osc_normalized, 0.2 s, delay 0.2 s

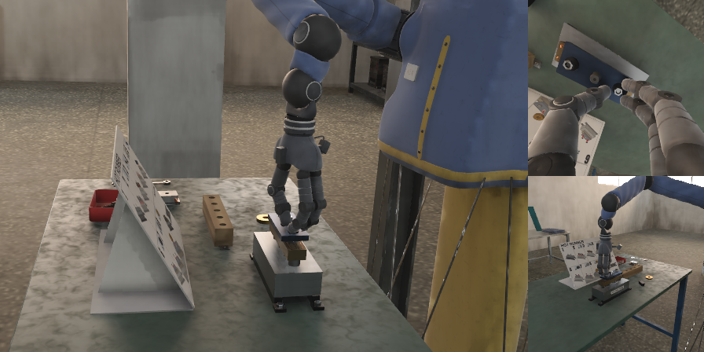R 636 272 156, 0 0 -100, -27 96 0, 16, tips 0 -20 177, 15 19 178, -15 18 178. Base. Camera 1184 1356 604, -39 -88 -29, -92 39 5

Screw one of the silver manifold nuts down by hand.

[0.010, 0.004, -0.001, -0.003, 0.000, 0.601, 0.79, 0.000, 0.000, 0.000, 0.000, 0.000, 0.000, 0.000, 0.000, 0.000, 0.000, 0.000, 0.000]
